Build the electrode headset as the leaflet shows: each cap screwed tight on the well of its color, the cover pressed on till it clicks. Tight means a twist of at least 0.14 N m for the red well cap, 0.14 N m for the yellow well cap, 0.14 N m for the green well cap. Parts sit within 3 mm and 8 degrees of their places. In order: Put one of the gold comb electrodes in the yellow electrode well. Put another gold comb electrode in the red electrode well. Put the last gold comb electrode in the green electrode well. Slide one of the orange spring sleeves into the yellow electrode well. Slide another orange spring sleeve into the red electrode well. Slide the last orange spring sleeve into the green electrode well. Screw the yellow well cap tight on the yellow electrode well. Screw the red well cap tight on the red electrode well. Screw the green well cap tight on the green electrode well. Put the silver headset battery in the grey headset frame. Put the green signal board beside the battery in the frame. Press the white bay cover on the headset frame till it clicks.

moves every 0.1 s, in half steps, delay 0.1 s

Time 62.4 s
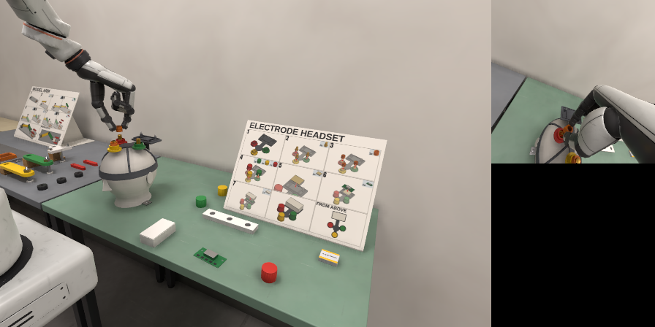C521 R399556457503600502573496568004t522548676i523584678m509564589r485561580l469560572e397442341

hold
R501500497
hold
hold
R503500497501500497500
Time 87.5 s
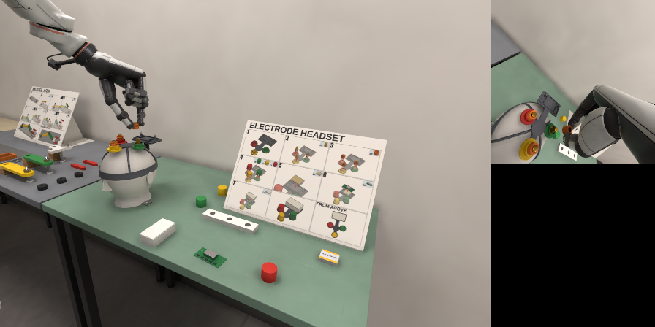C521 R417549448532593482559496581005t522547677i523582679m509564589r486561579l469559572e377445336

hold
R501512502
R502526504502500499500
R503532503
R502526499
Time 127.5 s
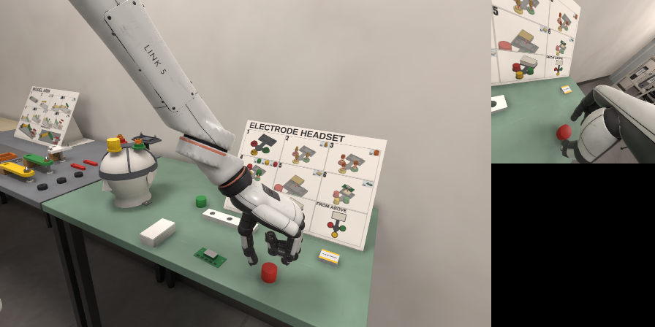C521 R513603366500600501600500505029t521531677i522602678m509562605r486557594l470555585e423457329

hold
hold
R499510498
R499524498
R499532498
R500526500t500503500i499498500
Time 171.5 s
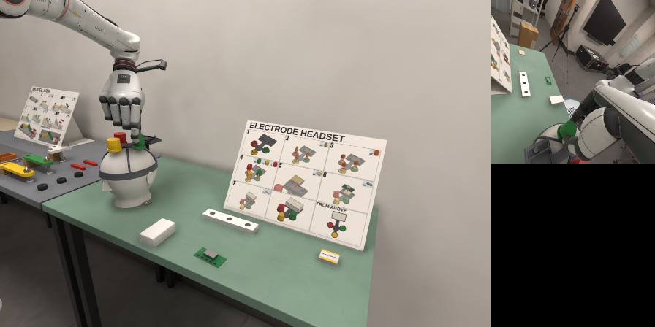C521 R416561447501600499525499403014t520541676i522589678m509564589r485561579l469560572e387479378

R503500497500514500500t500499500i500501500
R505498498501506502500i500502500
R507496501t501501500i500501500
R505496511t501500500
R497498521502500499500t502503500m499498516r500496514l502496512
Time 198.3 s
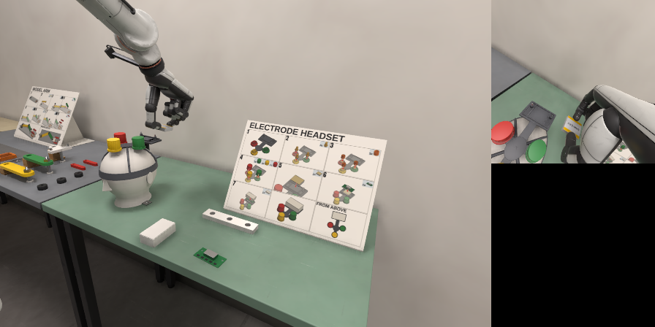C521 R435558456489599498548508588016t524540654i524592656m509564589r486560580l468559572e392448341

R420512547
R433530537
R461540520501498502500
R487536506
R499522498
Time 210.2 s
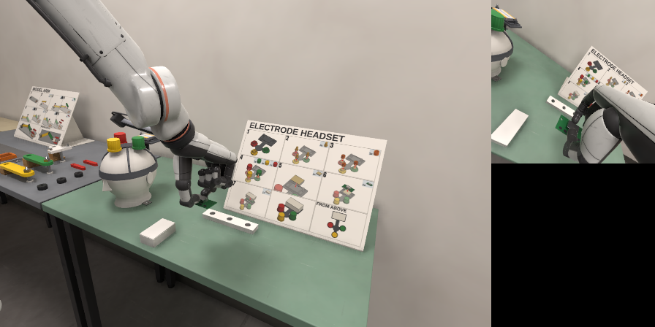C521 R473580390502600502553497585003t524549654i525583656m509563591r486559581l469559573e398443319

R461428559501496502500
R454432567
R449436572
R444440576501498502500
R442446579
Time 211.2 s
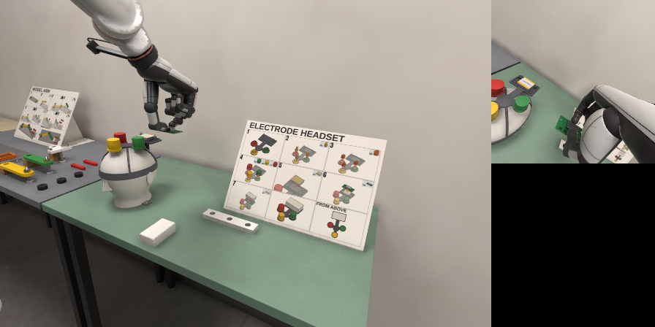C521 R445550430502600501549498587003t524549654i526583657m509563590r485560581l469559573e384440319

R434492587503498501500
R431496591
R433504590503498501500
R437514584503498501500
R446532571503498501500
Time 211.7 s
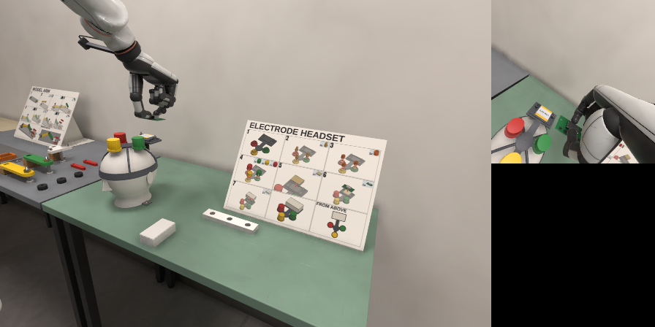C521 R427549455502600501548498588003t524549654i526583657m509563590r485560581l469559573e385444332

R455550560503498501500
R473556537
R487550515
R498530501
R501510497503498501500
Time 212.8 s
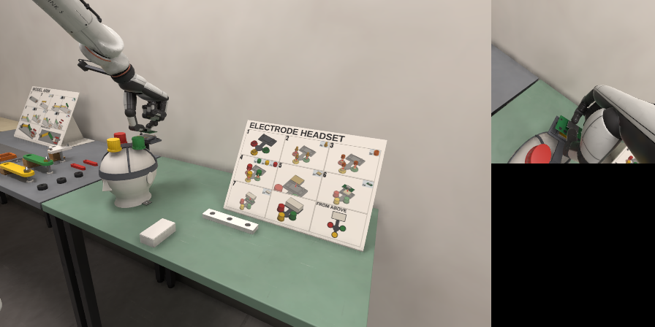C521 R416563469501600502546498589003t524549654i526583657m509563590r485560581l469559573e385450347

R504498494
hold
hold
hold
R502502499504502498500
R504506498508502499500
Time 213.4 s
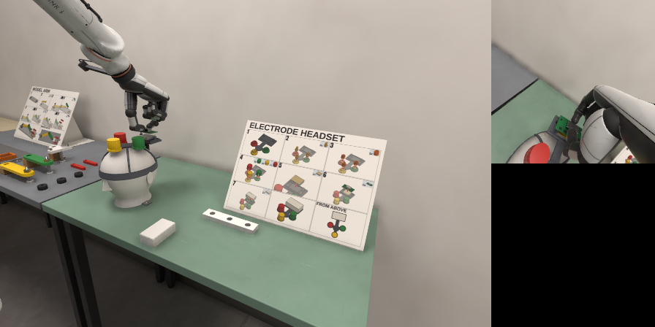C521 R417563468501600502546498589003t524549654i526583657m509563590r485560581l469559573e385450347

R501506497508502499500
R502504499
hold
R502502499
hold
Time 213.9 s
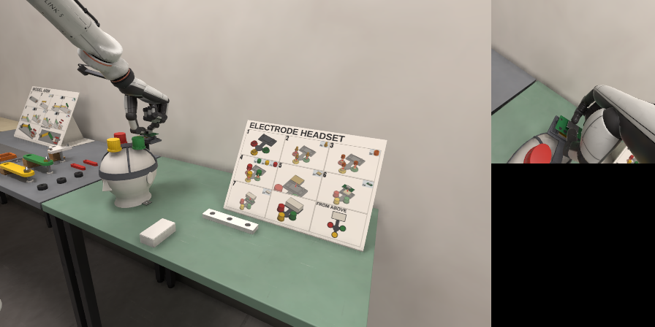C521 R417565469502600506547494588003t524549654i526583657m509563590r485560581l469559573e385450347

R501500497
R501504497
R499508498
R501498497t501503500i500496498
hold
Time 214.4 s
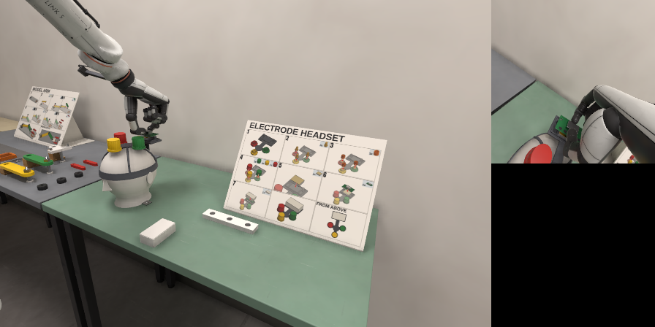C521 R417565469502600506548494588003t524548654i526583657m509563590r485560581l469559573e385450347

hold
Rt501505498
hold
hold
hold
R501494497505500498500
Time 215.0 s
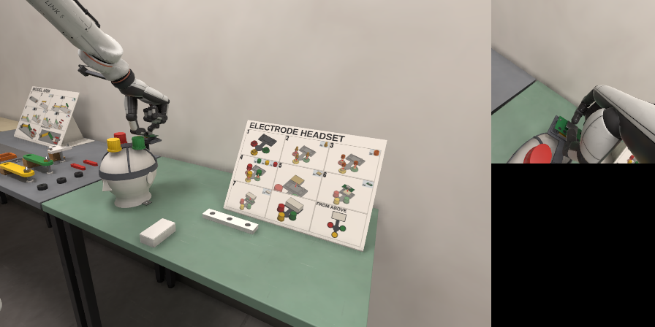C521 R418565469502600506548494588003t525548655i526582656m509563590r485560581l469559573e385450347

R503490497513500494500
R500488496513498494500
R499492498507498497500
R499500498
hold
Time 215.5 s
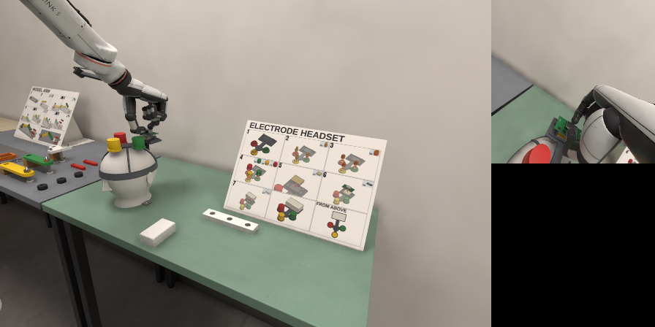C521 R418563469505599514546486587003t525548655i526582656m509563590r485560581l469559573e384449344

R498502496
R498502496
R498504496
hold
R501504497
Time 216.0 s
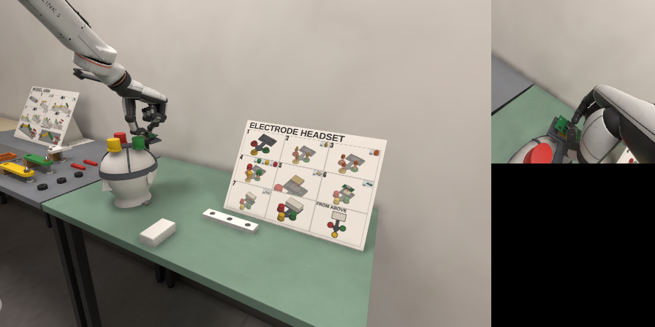C521 R417565469505599513546486587003t525548655i526582656m509563590r485560581l469559573e384449345

R501504497
R500504496
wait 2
R501500497
Rt500502499i500499499
Rt500499500i500501500
hold
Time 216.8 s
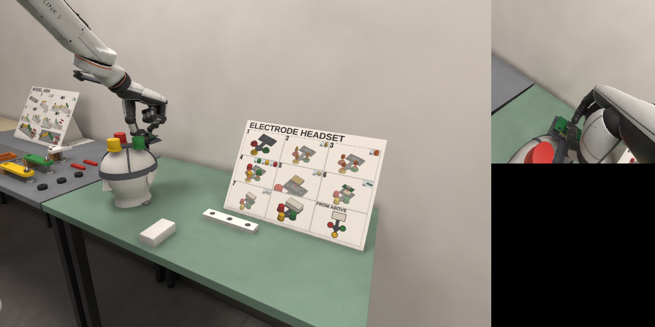C521 R417566469505599513546486587003t525549655i526583656m509563590r485560581l469559573e385449345

Rt500497500i500502500
Rt500497500i499503500
Rt500496500i499505500
Rm500500502r500499501l500499501
hold
R501482497500504500500t500498500
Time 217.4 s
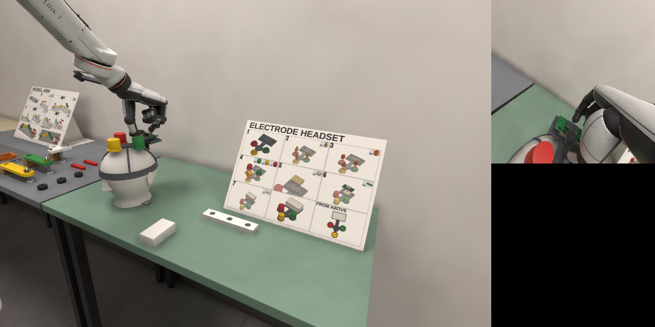C521 R417566469505599513546486587009t525545655i525587656m509563590r485560581l469559573e385449345

R500462496500508500500t500500501
R506442480500514500500t499495500i499505500m500499506r500500504l500500503
R515434456498526501500t499490500i499511500m500499508r500499505l501499505
R523444435496532502500t497485506i497515507m499500509l501499504
R526470422496534502500t496489509i498510508m499499507r500500503l502497505
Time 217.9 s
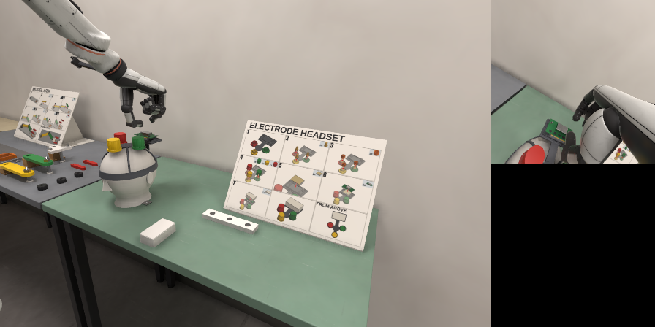C521 R419555465507599513557486581018t524539655i524594656m509562597r486559585l469558577e382446338

R531494418496536502500i498506508m500499505r500500503l501498504
R531506418495536502500t499497505i499503505m500500503r500500503l501498504
R530514421495536502500m500500502r500500503l500500503
R527522424494536501500r500500503
R522528428494536501500r500500503
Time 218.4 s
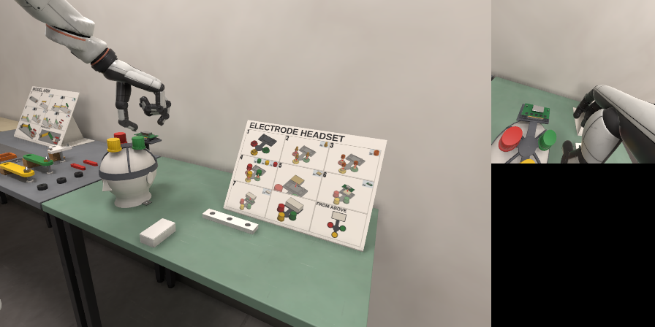C521 R427553443507599508581489558036t521527665i521606667m509562605r486558590l470555583e380442326

R521532431495536502500r500499502
R522534433496536502500
R523534435496534502500r500499501
R524540436497534503500
R523546439497536503500
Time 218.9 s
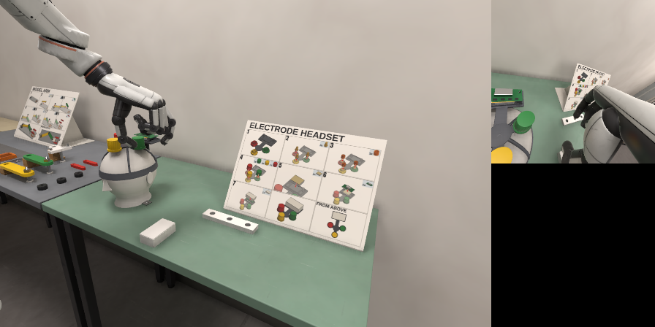C521 R433561424507600504596492528036t521526666i521607667m509561605r486557593l470555584e380441325

R522552442496536502500
R521556444496536502500
R520562447497536503500
R518566452499534503500
R516570458499534503500
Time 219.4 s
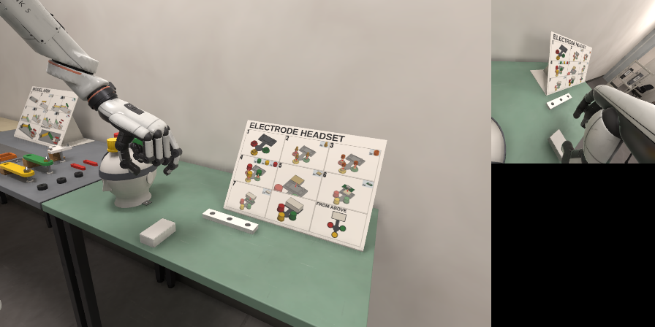C521 R439576409504600501600496494036t521526666i521607667m509561605r486557594l470555584e383443332

R518574461499534503500
R515580469499534503500
R507588477499534503500
R502576486501526502500
R499558494500514500500
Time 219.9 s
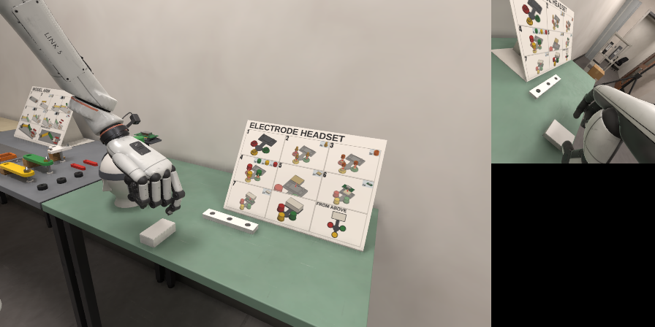C521 R443598400501600500593499462036t521526666i521607667m509561605r486557594l470555584e390452349

R498532496500506500500
R499512498
hold
hold
hold
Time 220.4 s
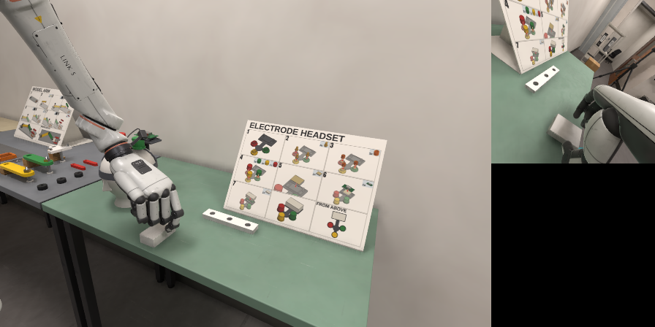C521 R442607399500600500590499456036t521526666i521607667m509561605r486557594l470555584e392456355

hold
R498498501
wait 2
R499500498
R500514500
R500530500
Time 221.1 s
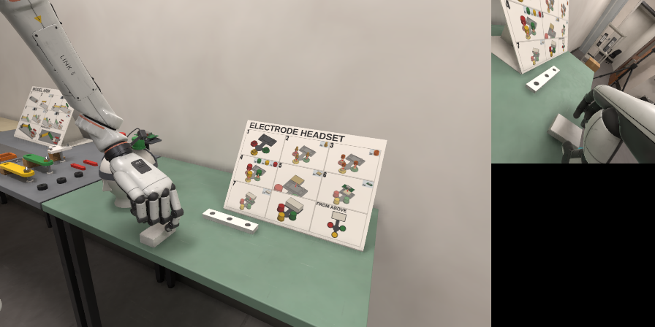C521 R442607399500600500590500456036t521526666i521607667m509561605r486557594l470555584e392456355

R500536500
R501532497t501502495i501498495
R498520496t502504491i502496491
R499508498t502504491i502496491
Rt501504494i501496494
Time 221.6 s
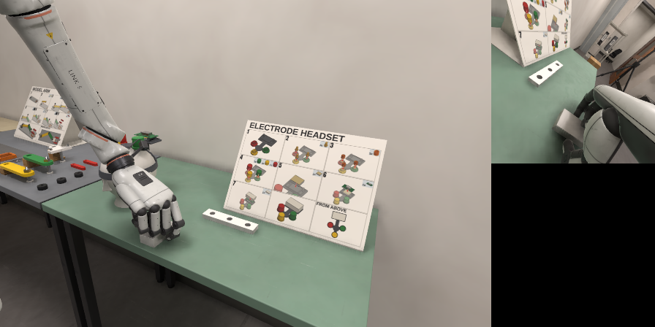C521 R442615400500600500590500456032t522529661i522604662m509561605r486557594l470555584e394461361

Rt501504497i501495498
hold
Rt500502500i500495500
Rt499500502i500498499
Rt500506501i501493497m500500496r500501497l500501498
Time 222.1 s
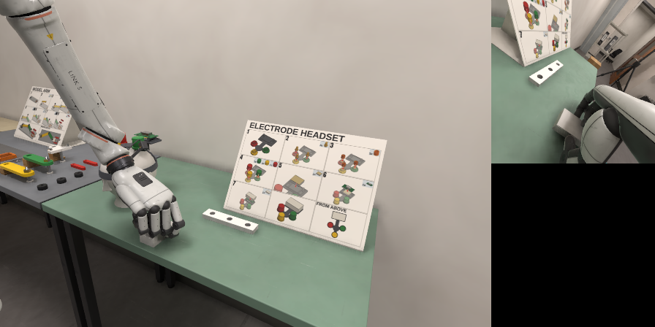C521 R442615400500600500590500456025t524533655i524598657m509561605r486557594l470555584e394461361

Rt501512498i502489495m500499495r500500496l501501496
Rt501513497i502488496r500500496
R501496497t502513494m500500495r500500496l501501496
R501478497500496500500m500500495r500500496l501501497
R501454497500492500500i502488496r500501496l501501497
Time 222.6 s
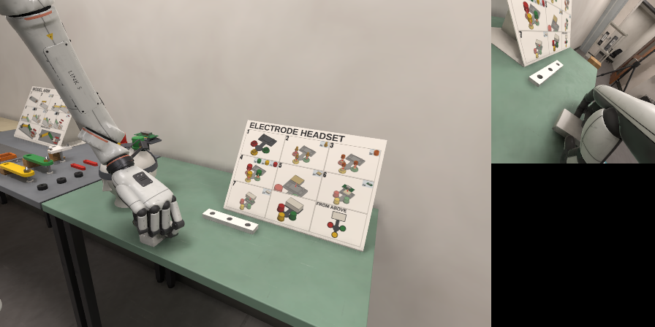C521 R442615400500600500590500456022t523535656i524596656m509561600r486557589l470556580e394461361

R498428505500482500500m501500496r500501496l500501497
R494410516500470500500m501500496r500501496l500501497
R489408525500466500500
R488414532500464500500m500501497r500501496l500501497
R486422537500464500500
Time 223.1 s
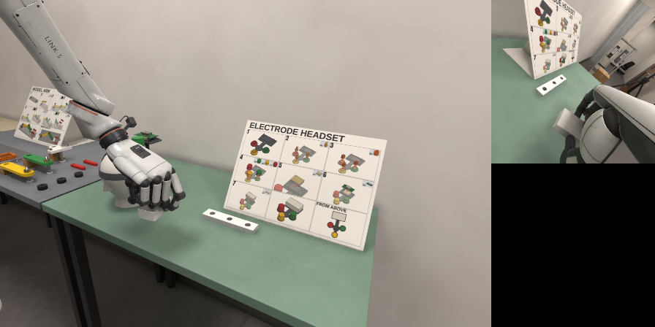C521 R441595403501600500597499475022t524535654i524596656m510561593r486558583l470558575e388450346

R484426542500464500500
R483428545500464500500m500502498r499502498l500501499
R483432545501464502500
R484434547501466502500
R486438550501466502500
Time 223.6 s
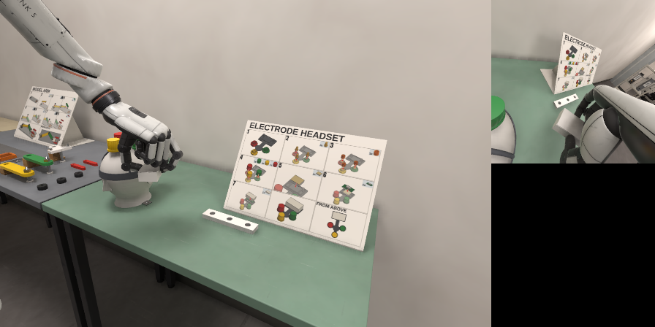C521 R437575415501600500599499510024t524535654i524596656m509564590r486560580l469560572e383443332

R481442555501464502500
R477444556501464502500
R475446560503464501500
R475452562503466501500
R474456564501466502500
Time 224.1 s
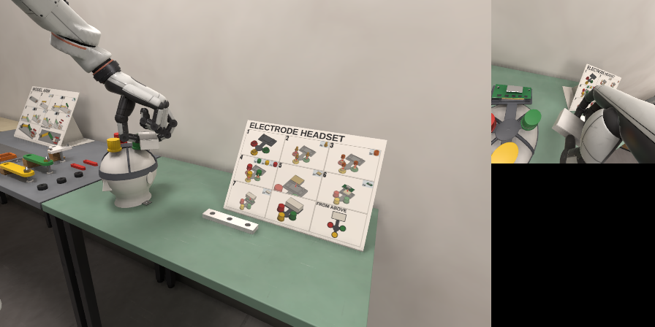C521 R431559431500600500590500543024t524535654i524596656m509564589r486560579l469560572e381442326

R473462567501464502500
R471466572503464501500
R469470576503464501500
R467480583503466501500
R469494587503466501500
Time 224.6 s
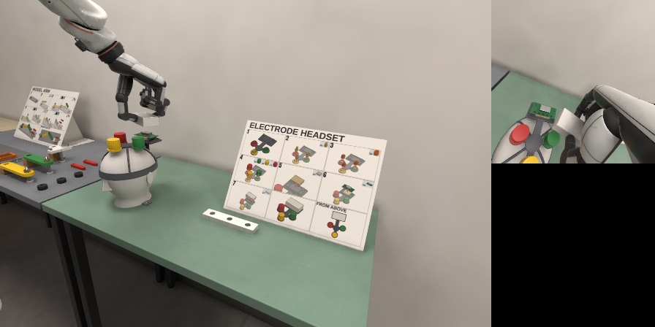C521 R423549451501600499570500571024t524535654i524596656m509564589r485560579l469560572e382443332

R473522576503466501500
R480546557503470503500
R491554528503482503500
R499546507503492503500
R501528497
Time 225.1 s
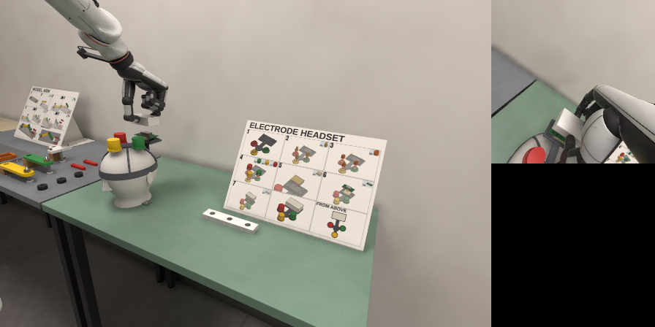C521 R416556469501600498548501588024t524535654i524596656m509564589r485560579l469560572e384449346

R503510497503500501500
R503500497
hold
hold
hold
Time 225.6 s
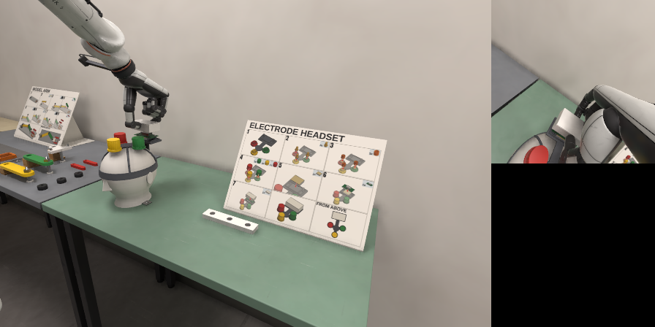C521 R417560469500600500547500589024t524535654i524596656m509564589r485560579l469560572e385450347

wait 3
R502502495502500499500
R502504495502498499500
R502506495501498497500
R500508496501498497500
R500512496
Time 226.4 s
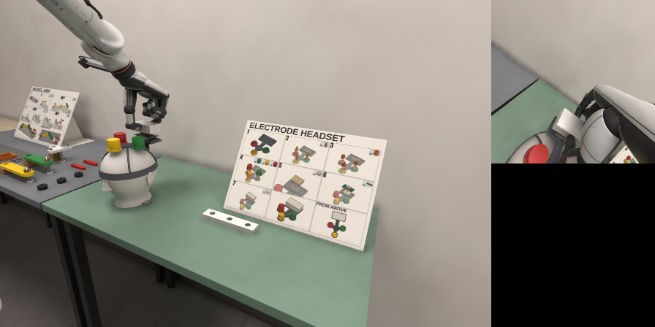C521 R417561469501600500546499589024t524535654i524596656m509564589r485560579l469560572e385450347

R501512497
R501508497
R499504498
R499504498
R501504497
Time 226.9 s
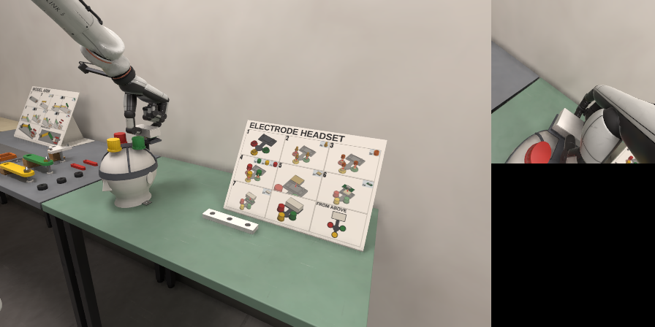C521 R417564468502600500545499589024t524535654i524596656m509564589r485560579l469560572e385450348

R501504497
R500506496
R500508496
R501506497
R499502498
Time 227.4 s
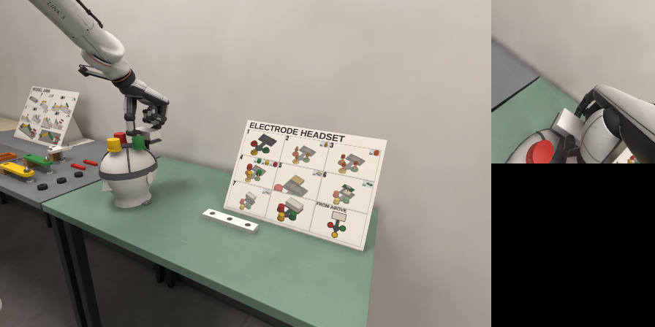C521 R417566468502600500545499589024t524535654i524596656m509564589r485560579l469560572e385451348

R499502498
R501504497
R503506497
R501508497
R502508499
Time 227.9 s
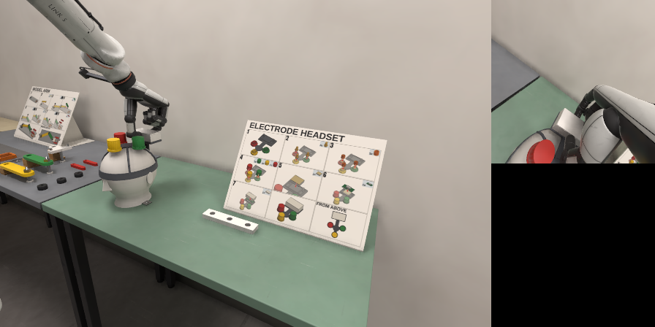C521 R417568468502600501545499589024t524535654i524596656m509564589r485560579l469560572e386451349

hold
R501498497
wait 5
R500498496t500507498i501494498
R500496496t500501500i500499500
Rt500499500i500501500
